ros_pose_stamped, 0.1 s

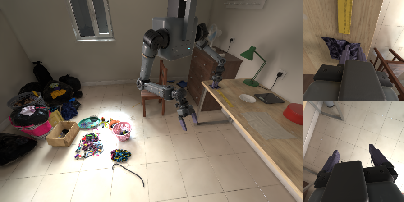R 445 -249 983, 57 0 -82, 0 -100 0, 94. L 134 586 837, 0 1 -100, -60 -80 -1, 26. Base. Camera 764 -790 1607, -65 47 -60, 59 81 0
right_pose: {position: {x: 0.4453, y: -0.2493, z: 0.9833}, orientation: {x: -0.955, y: -0.001, z: -0.297, w: 0.001}}
right_gripper: {position: 0.0940}
left_pose: {position: {x: 0.1336, y: 0.5858, z: 0.8373}, orientation: {x: -0.949, y: 0.315, z: 0.000, w: 0.005}}
left_gripper: {position: 0.0258}
base: {forward: 0.0000, left: 0.0000, turn_left: 0.000}

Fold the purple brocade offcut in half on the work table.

right_pose: {position: {x: 0.4452, y: -0.2493, z: 0.9833}, orientation: {x: -0.955, y: -0.001, z: -0.297, w: 0.001}}
left_pose: {position: {x: 0.1339, y: 0.5859, z: 0.8236}, orientation: {x: -0.949, y: 0.315, z: -0.001, w: 0.006}}
base: {forward: 0.0001, left: 0.0001, turn_left: 0.000}
